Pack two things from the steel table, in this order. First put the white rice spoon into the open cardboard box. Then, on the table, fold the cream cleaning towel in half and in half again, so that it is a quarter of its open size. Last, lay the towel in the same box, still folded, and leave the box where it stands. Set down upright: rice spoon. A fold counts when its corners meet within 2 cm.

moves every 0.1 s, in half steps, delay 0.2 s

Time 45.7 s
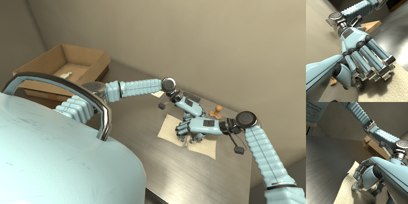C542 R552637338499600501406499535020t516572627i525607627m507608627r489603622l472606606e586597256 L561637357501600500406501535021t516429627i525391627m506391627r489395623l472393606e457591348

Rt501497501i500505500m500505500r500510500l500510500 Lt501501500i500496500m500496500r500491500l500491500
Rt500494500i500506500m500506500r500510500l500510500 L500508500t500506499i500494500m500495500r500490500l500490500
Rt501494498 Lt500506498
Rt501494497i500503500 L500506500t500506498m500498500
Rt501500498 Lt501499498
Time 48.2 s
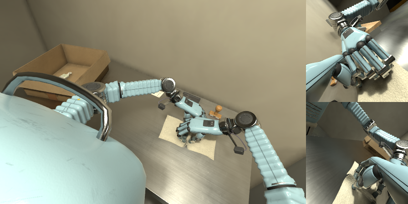C542 R552637338499600501406499535008t516576626i525600627m507600627r489597623l472599607e586597256 L561637357501600500406501535016t516425626i525394627m506392627r489396622l472393606e457592348

Rt500504499m500498500
R500508500 Li500502500m500502500r500501500
Lt500498499m500502500l500501500
Lr500501500
Lt500497500m500502500
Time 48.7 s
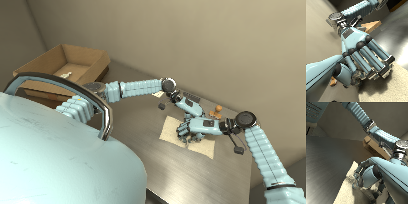C542 R552637338499600501406499535005t516578625i525598626m507599627r489595623l472598607e586598256 L561637357501600500406501535007t516422625i525399627m506397626r489401622l473398606e457592348

hold
Li499502500l500501500
Lr500501500
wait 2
R498484501 L495484504
R496458500497500499500 L493458505
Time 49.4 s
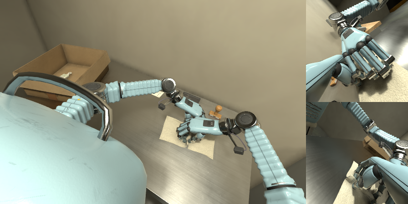C542 R552637338499600501406499535005t516578625i525598626m507599627r489595623l472598607e586598256 L561637357501600500406501535006t516421625i524399627m506397626r489403622l473400607e457592348

R492436501 L493434503t500499500i500501500
R490430502 L490428502501500502500t500501500
R485428505 L485428506
R477430508499500498500 L479430507
R464436512 L464434512t500499500e471460508
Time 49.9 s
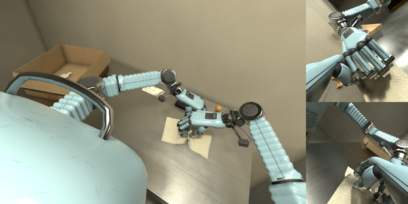C542 R551625338500600500406500535003t516579625i525598627m507598627r489595623l472598607e586592257 L559625358501600500406501535003t516419625i524401627m506398626r489403622l473400607e456585349

R451442517e491464528 L451442517i500501500m500501500l500501500
R442452521 L443452520t500502502i501503501m500504501r500504500l500504500
R460472513 L460472513t500500501r500505500l500505500
R486492504 L486492504t500505500i500504500m500504500r500505500l500505500
L502500499t500496499i500504500m500505500r500500501l500500499
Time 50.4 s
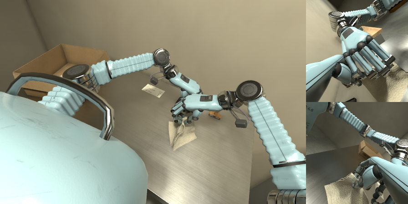C542 R540609342501600499406501535002t516579625i525598627m507598627r489595623l472598607e584583263 L549608362501600500406500535003t516420626i524402627m506400627r489404622l473401607e447576351

R504500498501500502500 L504500498501500502500t500496499i500501500m500500499r500498500
Lt500493498i500501499m500499500r500498500l500498500
Lt500493498i499504499m500502500
R500500500 L500500500m500503500
Lt500498499i500502500m500501500
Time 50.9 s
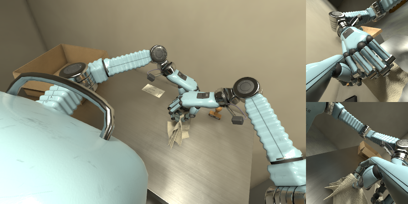C542 R539607343500600500406500535002t516579625i525598627m507598627r489595623l472598607e584583264 L547607363500600500406500535000t516418625i525406627m506404627r489406622l473403606e446576351

Li500501500m500501500
hold
hold
hold
hold
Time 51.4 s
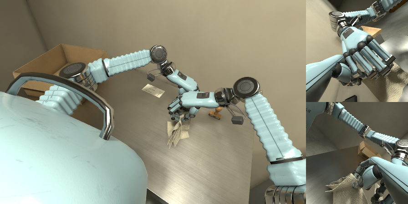C542 R539607343500600500406500535002t516579625i525598627m507598627r489595623l472598607e584583264 L547607363500600500406500534000t516416625i525407628m506405627r489406622l472403606e446576351

hold
hold
hold
hold
hold
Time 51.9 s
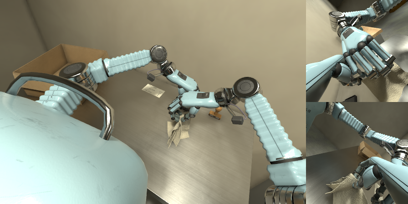C542 R539607343500600500406500535002t516579625i525598627m507598627r489595623l472598607e584583264 L547607363500600500406500534000t516416625i525407628m506406627r489406622l472403606e446576351

hold
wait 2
L499498498t501499500i500500499m500499500r500499500l500499500
Lt501504501i501493500m500493500r500492501l500493501
R499498498 Lt500512502i501486500m500491500r500488501l499485500
Lt500516501i500483500m500485500r500488500l500484500
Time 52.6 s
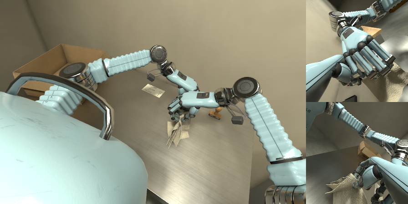C542 R539607343500600500406500535002t516579625i525598627m507598627r489595623l472598607e584583264 L547607363500600500406500534000t516417625i525406627m506405627r489406622l472403606e446576351

Lm500488500r500489499l500489499
Lt500506500i499495500
Lt500502500
hold
Lt501499498r500499500
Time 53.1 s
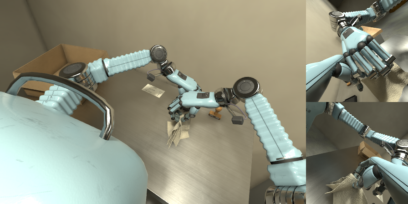C542 R539607343500600500406500535002t516579625i525598627m507598627r489595623l472598607e584583264 L547607363500600500406500534027t516432628i525388627m506388627r489388622l472385606e446576351

Lt501499499
L500500500500502500500t500505500i500495500m500495500r500495500l500495500
L504500498496506502500r500495500
L505498496495510502500
L506498493493514503500
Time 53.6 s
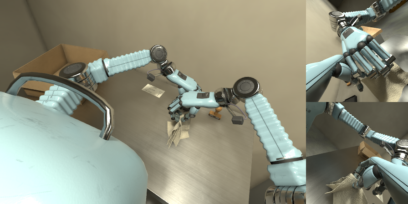C542 R539607343500600500406500535002t516579625i525598627m507598627r489595623l472598607e584583264 L547607363500600500406500535032t516435627i525387627m506386627r489386622l472383606e447576351

L508498492491516504500
L509500496489514505500
L509500496492514506500
L508498494493514505500
L507498495493512505500
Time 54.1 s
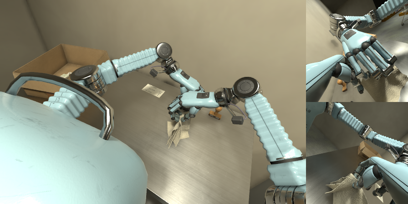C542 R539607343500600500406500535002t516579625i525598627m507598627r489595623l472598607e584583264 L549607361496600492411500546039t516439627i525383627m507383627r489382622l472379606e457576349

L507498495493510505500
L504502494496508502500
L500508496498504501500
L497516499
L497520499
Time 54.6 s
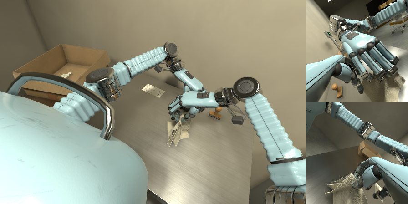C542 R539607343500600500406500535002t516579625i525598627m507598627r489595623l472598607e584583264 L551607360492599487417501556039t516439627i525383627m507383627r489382622l472379606e470574344

L498522496
L498522496
L498520496
L497518499
L499512498
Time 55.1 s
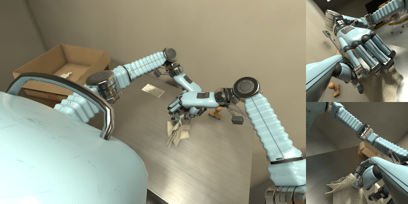C542 R539607343500600500406500535002t516579625i525598627m507598627r489595623l472598607e584583264 L550613359491599487417500556039t516439627i525383627m507383627r489382622l472379606e468578345

hold
hold
Lt500495499i500505500m500505500r500505500l500505500
Lt500498500i500501500m500501500r500506500l500506500
Lt500497500i500503500m500503500r500503500l500503500
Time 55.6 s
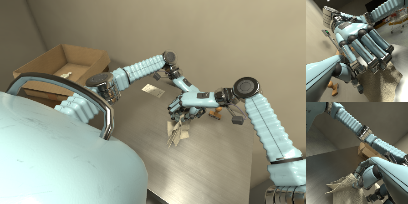C542 R539607343500600500406500535002t516579625i525598627m507598627r489595623l472598607e584583264 L550615359491599487417500556039t516439627i525383627m507383627r489382622l472380606e468580346

Lt500498500m500501500r500505500l501505500
Lt500499500i500502500m500503500r500499500l501500500
Lt500499500m500501500r500503500l500503500
Lt500497500i500504500m500503500
Lt500496501i500505500m500504500
Li500501500m500501500r500503500l500503500
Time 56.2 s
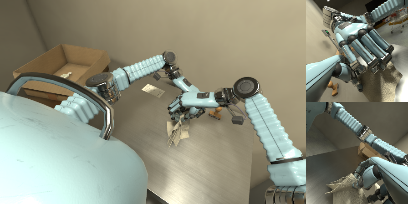C542 R539607343500600500406500535002t516579625i525598627m507598627r489595623l472598607e584583264 L550615359491599487417500556030t516434627i525387627m506387627r489389622l472387606e468580345

Lt500495500i500500499m500500499r500503500l500503500
Lt500498500i500504500m500505500r500503500l500503500
Lt500498499m500505500
Lt500499499m500504500
Li499500500m500499500r500504500l500503500
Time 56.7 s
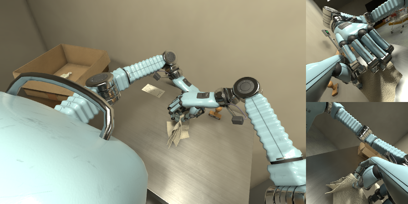C542 R539607343500600500406500535002t516579625i525598627m507598627r489595623l472598607e584583264 L550615359491599487417500556019t516428627i525393627m506392627r489394622l472391606e468580345

Lt500497498i500501500m500499500
Lt500497497i500502499m500500499l500503500
Lt500495498i500506499m500505500r500505500l500505500
hold
hold
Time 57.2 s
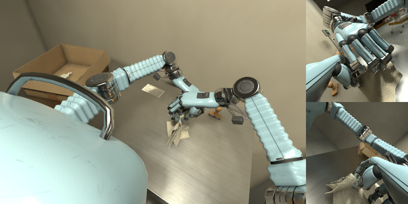C542 R539607343500600500406500535002t516579625i525598627m507598627r489595623l472598607e584583264 L550615359491599487417500556012t517423625i525396627m506394627r489398622l472395606e468580345

hold
Lt500499500i500501500r500501500l501501500
Lm500501500
Lt500499500l500501500
Lt500498500i500501500
Ll500501500
hold
Li500502500r500501500
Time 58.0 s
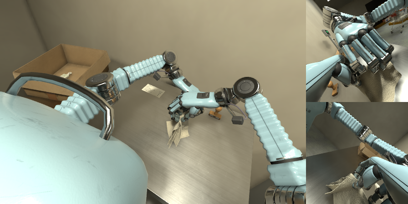C542 R539607343500600500406500535002t516579625i525598627m507598627r489595623l472598607e584583264 L550615359491599487417500556004t517420625i525400627m506399627r489403622l472400606e468580345

hold
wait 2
R488496499 L485488500502496499500
R478490494 L470478502504490498500
R471488493 L462472503504488498500
R473488494 L463472501502488499500e436488517
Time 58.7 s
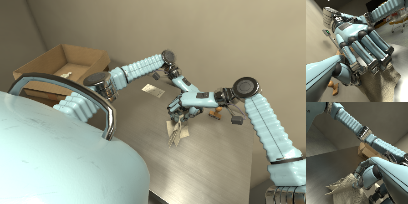C542 R538607343500600500406500535002t516579625i525598627m507598627r489595623l472598607e584583264 L549614359492599487416500554003t516419625i525401627m506399627r489403622l472400606e465580347

R476488495 L467474499501490497500e438486514
R473488494 L465474500501490497500
R472488495 L464472503502488499500
R473488494 L466472502502488499500
R478490494 L470476500499490498500
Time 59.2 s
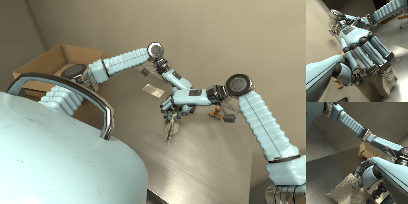C542 R530604341500600500406500535002t516579625i525598627m507598627r489595623l472598607e584582264 L539607360495599489410500544003t516419625i525401627m506399627r489403622l472400606e447577351

R481492495 L474480500499492498500
R488494497 L484486503
L494494501
hold
hold
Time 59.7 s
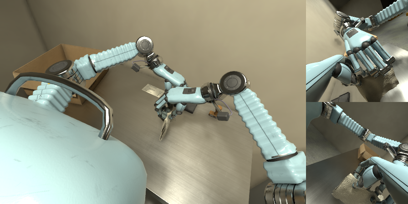C542 R525602340500600500406500535002t516579625i525598627m507598627r489595623l472598607e583581265 L532602360496599490407501538003t517419625i525400627m506399627r489403622l472400606e436575352

hold
hold
hold
hold
hold
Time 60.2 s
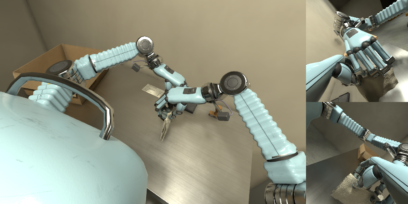C542 R525602340500600500406500535002t516579625i525598627m507598627r489595623l472598607e583581265 L533602360496599490407501538003t517419625i525400627m506399627r489403622l472400606e436575352

hold
hold
hold
hold
hold
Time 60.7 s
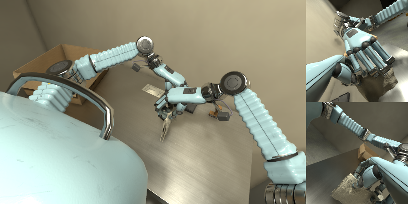C542 R525602340500600500406500535002t516579625i525598627m507598627r489595623l472598607e583581265 L533602360496599490407501538003t517419625i525400627m506399627r489403622l472400606e436575352

hold
hold
hold
hold
hold
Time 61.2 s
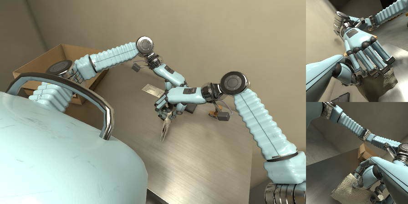C542 R525602340500600500406500535002t516579625i525598627m507598627r489595623l472598607e583581265 L533602360496599490407501538003t517419625i525400627m506399627r489403622l472400606e436575352

hold
R502502499 L504500498
R518512492 L520510491
R539522485 L539522485503500501500
R554530479 L553530481
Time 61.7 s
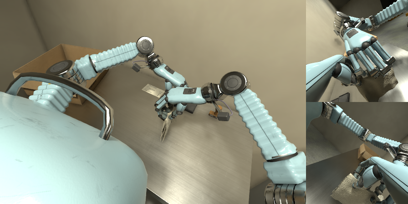C542 R526602340500600500406500535002t516579625i525598627m507598627r489595623l472598607e583581265 L533602360496599489407501538003t517419625i525400627m506399627r489403622l472400606e437575352

R558532477 L556532478500500500500
R552536479e515514465 L554538479
R549540483e513510466 L550540480
R547544482e511518469 L547544482
R545546483e508522473 L543546483
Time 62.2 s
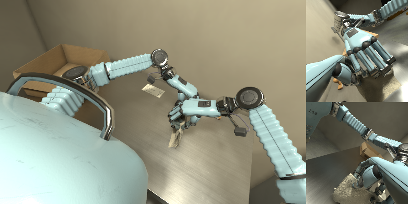C542 R540611335500600500406500535002t516579625i525598627m507598627r489595623l472598607e587586257 L548611355496599490408500538003t517419625i525400627m506399627r489403622l472400606e447579351

R545548483 L543546483
R543546483 L543546483
R543546483 L543548483e536518488
R543546483 L543546483
R543542483 L543540483
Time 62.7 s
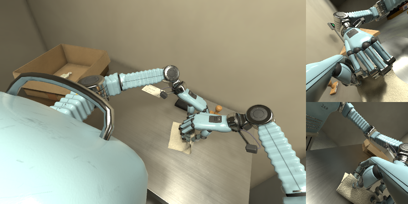C542 R552624330500600500406500535002t516579625i525598627m507598627r489595623l472598607e589591250 L560624350496599490408500538003t517419625i525400627m506399627r489403622l472400606e458585349

R543536483 L541536484
R537528486 L537526486
R530516489 L531516486
R516506493 L518506492
hold
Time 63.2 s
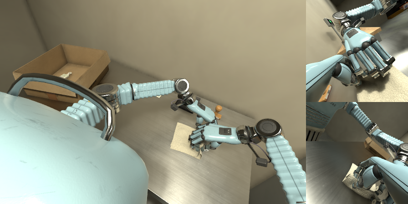C542 R564634326500600500406500535002t516579625i525598627m507598627r489595623l472598607e590596245 L571634346496599490408500538003t517419625i525400627m506399627r489403622l472400606e469590344

hold
hold
hold
hold
Rt500500501i499500500r500501500l500501500 Lt500499500i499501500r500499500l500499500
Rt500498502i500505501m500505500r500506500l500506500 Lt500503501i500497500m500497500r500494500l500494500
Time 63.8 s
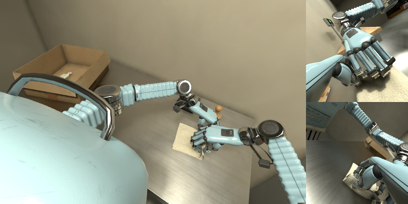C542 R565634326500600500406500535002t516579625i525598627m507598627r489595623l472598607e590596245 L573634345496599490407500538003t517419625i525400627m506398627r489403622l472400606e471590343

Rt500493502i500510501m500509500r500512500l500511500 Lt500508501i500492500m500493500r500489500l500489500
Ri501510500m500510500r500512500l500512500 Lt500507501i500491500m500493500r500489500l500489500
Rt500494500r500508500l500509499 Li500494500r500493500
Rt500493500 Lt500503500
Rt499493500i500501500 Lt500504500
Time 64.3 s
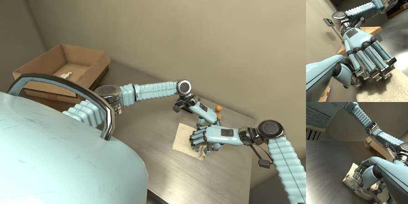C542 R565634326500600500406500535019t516573627i525608627m507608627r489607623l472610607e590596245 L573634345496599490407500538018t516426627i525392627m506392627r489392622l472389606e471590343

Rt500498500 Lt500502500
Rt501503500 Lt499506501
Rt501504498
Rt501502498 Lt500503499
Rt500500499 Lt501497498
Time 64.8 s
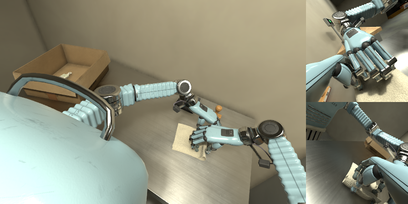C542 R565634326500600500406500535025t516568628i525609627m507609627r489609623l472613606e590596245 L573634345496599490407500538026t516433629i525391627m506391627r489390622l472387606e471590343

R499488498t500496500i500504500m500504500r500505500l500504500 L500488500502498499500t501501499i500496500m500496500r500496500l500496500
R498466496 L500470500
R510448489502504499500e508470488 L497458499504496498500t500502500
R530444478502508499500e511464471 L497458497504496498500
R552446464500510500500 L499466492504498498500r500499500
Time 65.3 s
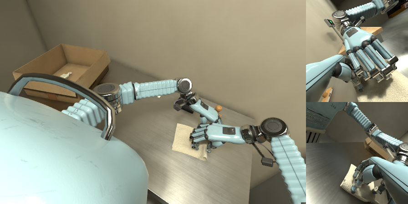C542 R565630325500600500406500535031t516566627i525613627m507613627r489614623l472616606e591594245 L573630346496600491407500537031t516435627i525388627m507387627r489387622l472384606e471588344

R572454455498514501500 L499478492504500498500
R586458456500516500500 L496490486505500498500
R591458464500518500500 L493504475505500498500
R592458475498518501500 L494516466505500498500e480498509
R590458482500516500500 L494522461505500498500
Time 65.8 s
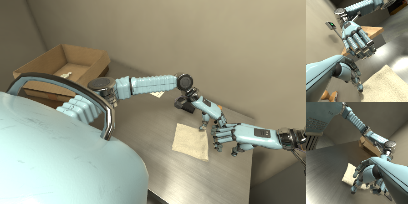C542 R583616315500600501411500547031t516565627i525613627m507613627r489614623l472617606e593586235 L572624343498600496406500535032t516435627i525387627m507387627r489386622l472384606e467584346

R579464487499514498500 L493520464504500498500
R560472491499510498500 L492516471
R535482496499506498500 L495510483502502499500
R514492498
hold
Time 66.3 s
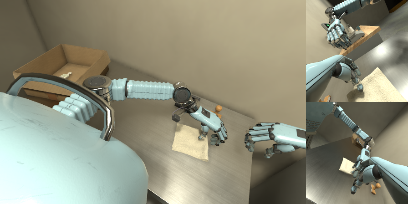C542 R604607311499600501418499558032t516565627i525613627m507613627r489614623l472617606e593580237 L571629334500600500406500535032t516435627i525387627m507387627r489386622l472384606e463584347

hold
hold
R498500501 L503502497500496500500
L510504493500492500500
L514508492500490500500
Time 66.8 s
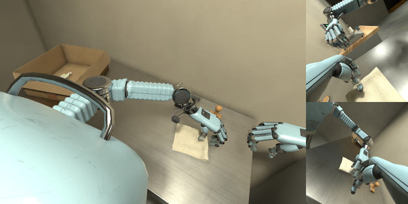C542 R605606311500600501418500558032t516565627i525613627m507613627r489614623l472617606e593579238 L571630334500600500406500535032t516435627i525387627m507387627r489386622l472384606e462585347

L512514493
L507516495500496500500
L504514498
hold
hold
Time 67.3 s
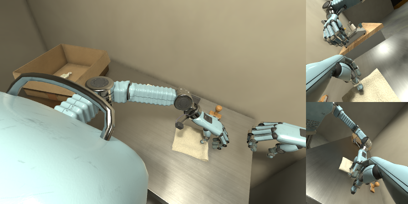C542 R605606311500600501419500558032t516565627i525613627m507613627r489614623l472617606e593579238 L574633332500600500404500529032t516435627i525387627m507387627r489386622l472384606e464585347

L499500498
L499502498500498500500
L498504501
L498502501
L498502501t500498500i500501500r500502500l500502500
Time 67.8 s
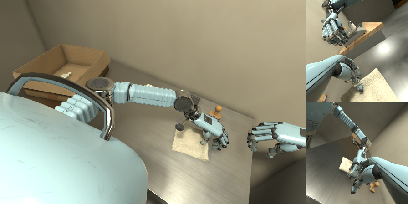C542 R605606311500600501419500558032t516565627i525613627m507613627r489614623l472617606e593579238 L574634332500600500404500528032t516435627i525387627m507387627r489386622l472384606e464585347

L496502500t500496500i500502500m500501500
L494502501t500497501i500501500m500501500r500504500l500504500
L494500501t500497500i500502500m500502500
L495500502t500499501i500505500m500505500r500504500l500504500
L495500502t500497499m500505500r500503500
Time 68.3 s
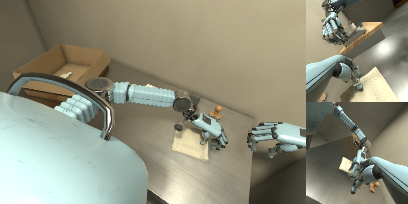C542 R605606311500600501419500558032t516565627i525613627m507613627r489614623l472617606e593579238 L573635333500600500404500528027t516432627i525389627m506388627r489389622l472387606e464586347

L494500501t500495499i500505500m500505500r500505500l500504500
L494498501t500497501i500501500m500500499r500505500l500505500
L494498501t500498501i500501500m500500499r500504500
L494500501t500499499i500504500m500505500
L496502502t500496499i500505500m500504501r500503500l500503500
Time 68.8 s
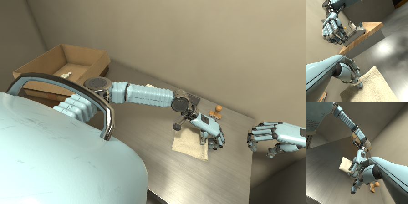C542 R605606311500600501419500558032t516565627i525613627m507613627r489614623l472617606e593579238 L571635333500600500404500528016t517426628i525394627m506393627r489396622l472393606e462586347

L496504502t499499499i500505500m500504501
L496504500i500505500m500505500r500505500l500505500
L497504499i500505500m500505500r500505500l500505500
L500504500t500501500i500505500m500505500r500505500l500505500
L500506500t500495500i500505500m500505500r500505500l500506500
